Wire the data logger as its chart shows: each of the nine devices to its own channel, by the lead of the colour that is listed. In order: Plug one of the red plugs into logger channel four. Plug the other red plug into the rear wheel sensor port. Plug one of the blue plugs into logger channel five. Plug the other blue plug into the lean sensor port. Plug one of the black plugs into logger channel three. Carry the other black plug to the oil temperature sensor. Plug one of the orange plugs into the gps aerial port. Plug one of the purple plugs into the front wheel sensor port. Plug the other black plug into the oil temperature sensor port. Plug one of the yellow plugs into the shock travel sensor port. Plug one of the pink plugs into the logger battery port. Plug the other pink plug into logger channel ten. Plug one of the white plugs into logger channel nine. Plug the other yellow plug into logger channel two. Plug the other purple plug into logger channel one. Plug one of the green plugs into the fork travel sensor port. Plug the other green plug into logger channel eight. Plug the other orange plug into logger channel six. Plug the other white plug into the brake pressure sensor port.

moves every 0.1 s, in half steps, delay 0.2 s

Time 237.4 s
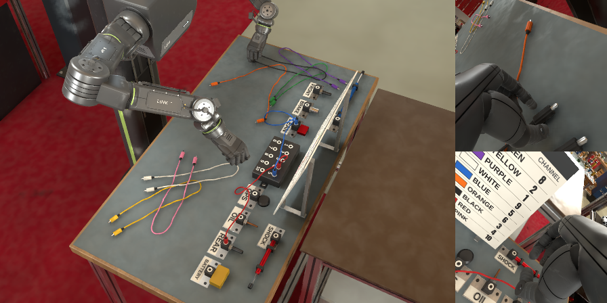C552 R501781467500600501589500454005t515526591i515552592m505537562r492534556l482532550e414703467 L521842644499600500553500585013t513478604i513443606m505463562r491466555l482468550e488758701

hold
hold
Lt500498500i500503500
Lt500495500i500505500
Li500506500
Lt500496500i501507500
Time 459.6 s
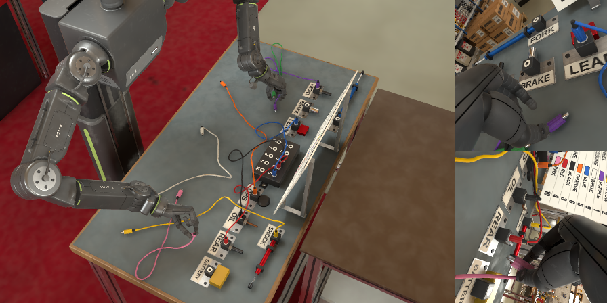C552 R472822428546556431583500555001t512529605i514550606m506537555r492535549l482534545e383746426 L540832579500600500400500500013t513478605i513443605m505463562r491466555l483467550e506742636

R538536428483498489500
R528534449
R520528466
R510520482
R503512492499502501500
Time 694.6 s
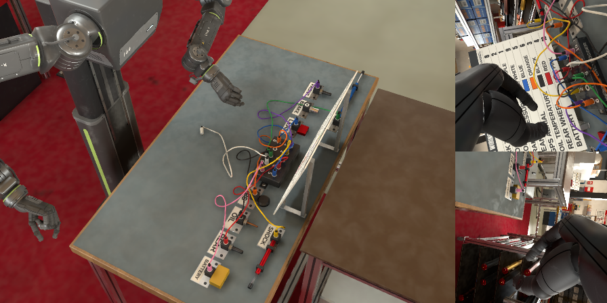C552 R378786411513571431598500519012t513522605i513557605m506536562r492534556l482533550e340683451 L505794540576563515481500598009t513476604i513446606m506463563r492466555l482467550e486756629

L467530507493462521500e404554480
L469530508491462520500e387554480
L469530511490462521500e378546480
L470532513489462520500e384536477
L470526513487462518500e393526474
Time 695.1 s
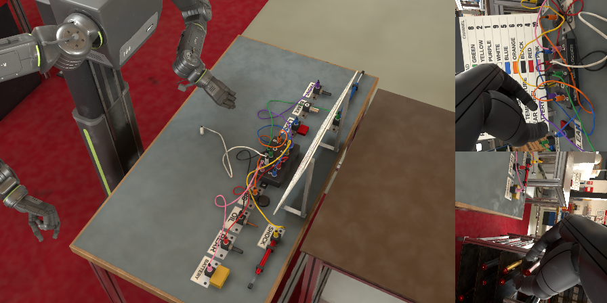C552 R378786411513571431598500519012t513522605i513557605m506536562r492534556l482533550e340683451 L497801542556577531452500588009t513476604i513446606m506463563r492466555l482467550e463769624

L470526513486462517500e398518474
L469528514484462516500e402512476
L469528514484462516500e404508474
L470528513484464516500e407502472
L473528513483464514500e408496470
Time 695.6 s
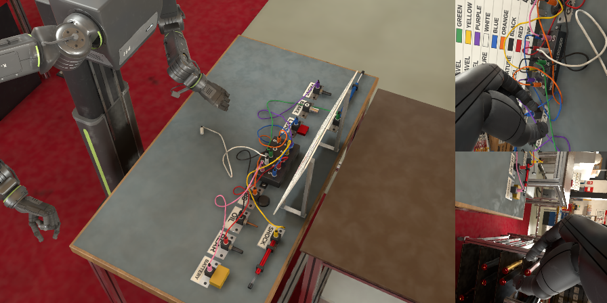C552 R378786411514571431598500519012t513522605i513557605m506536562r492534556l482533550e340683450 L491806545537586535431500572009t513476604i513446606m506463563r492466555l482467550e445773620

L473530513482462513500e410490469
L476532513482462510500e414488467
L476534513482462510500
L476534513482462510500
L475534511479462510500
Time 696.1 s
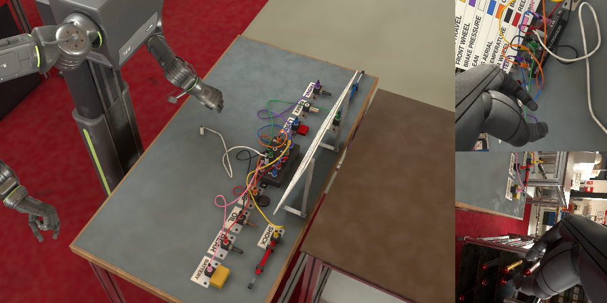C552 R378786411514571431598500519012t513522605i513557605m506536562r492534556l482533550e340683451 L484813547518593531413500550009t513476604i513446606m506463563r492466555l482467550e425772614

L475536511479464507500
L475538511477464506500e473488499
L472542511477464506500
L472542508479462504500
L472546511479464504500e470486496
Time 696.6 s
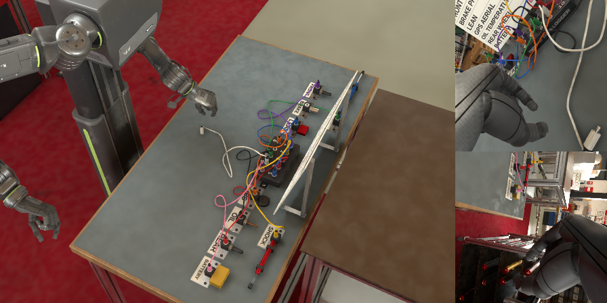C552 R378786411514571431598500519012t513522605i513557605m506536562r492534556l482533550e340683451 L478820549505598519403500523009t513476604i513446606m506463563r492466555l482467550e415769612

L475546511479466501500e486490506
L479548513482470501500e503496517
L484546513486476500500e516502518
L490540510492484500500e521504516
L497532506494492500500
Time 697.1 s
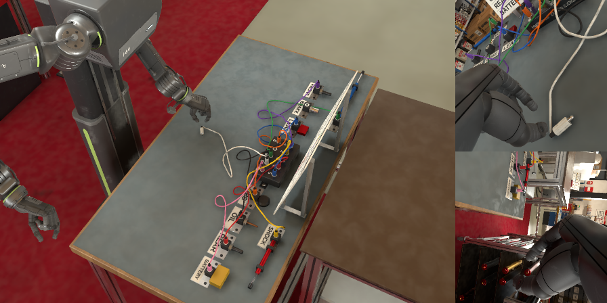C552 R378786411514571431598500519012t513522605i513557605m506536562r492534556l482533550e340683451 L471831551500600503400500496009t513476604i513446606m506463563r492466555l482467550e412767613

L500520503
hold
hold
hold
hold
hold
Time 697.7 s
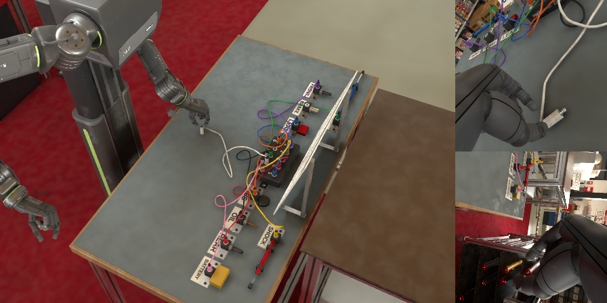C552 R378786411514571431598500519012t513522605i513557605m506536562r492534556l482533550e340683451 L470835552500600500400500492009t513476604i513446606m506463563r492466555l482467550e414768614

L501500501
L503498500
hold
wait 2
L500512500
L500520497e507506499
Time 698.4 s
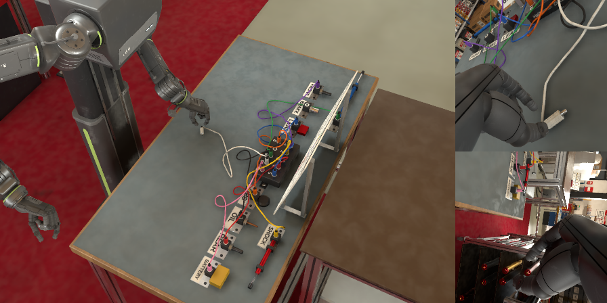C552 R378786411514571431598500519012t513522605i513557605m506536562r492534556l482533550e340683451 L471834552500600500400500492009t513476604i513446606m506463563r492466555l482467550e414768614

L499528496
L500532497e521510501
L500532500e525508506
L501528501
L501524501e518506504
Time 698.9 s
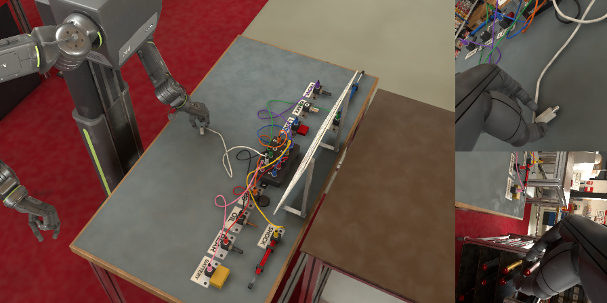C552 R378786411514571431598500519012t513522605i513557605m506536562r492534556l482533550e340683451 L470839551500600500400500492009t513476604i513446606m506463563r492466555l482467550e418770614

L501520501
hold
L501508501
hold
Li500499500
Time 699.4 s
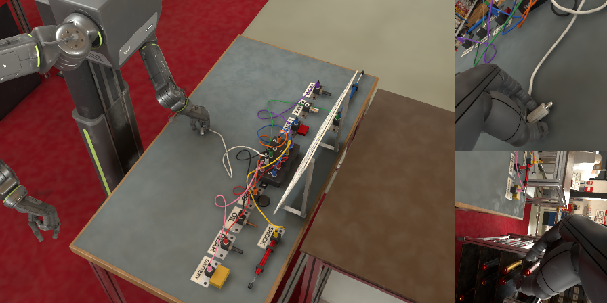C552 R378786411514571431598500519012t513522605i513557605m506536562r492534556l482533550e340683451 L470842551500600500400500493009t513476604i513446605m506463563r492466555l482467550e420771614

hold
Lt500498500i500503500
L501504501t500496500i501504500
Lt500496500i501505500
Lt500496500i501506500
Lt500496500i501506500
Lt500501500i500504500
Lt500496499i501506498m500500499r500500499l500500499
